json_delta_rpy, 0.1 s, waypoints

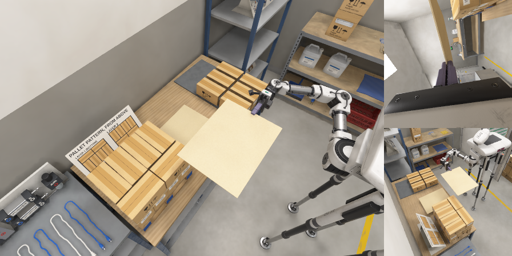R 674 59 1264, 1 100 -1, 0 -1 -100, 2. Base. Camera 523 754 2081, 34 -45 -83, -80 -60 0

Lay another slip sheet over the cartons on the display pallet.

{"arm": {"position": {"x": 1.0, "y": 2.0, "z": -1.2}, "rotation": {"roll": 0.2, "pitch": -0.1, "yaw": -0.3}, "grip": 0.00}, "base": {"forward": 14.9, "left": 14.1, "turn_left": 0.1}}
